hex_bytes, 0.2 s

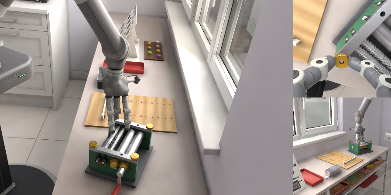R -61 704 960, 0 100 0, 35 0 -94, 22, tips 0 -24 176, 30 95 176, 0 21 178, -30 103 174. Base. Camera 858, 6 54 84, 99 -10 0

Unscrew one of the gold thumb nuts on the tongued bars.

8008008007FE8064CBF46800800800800800800800800800800800800800800800
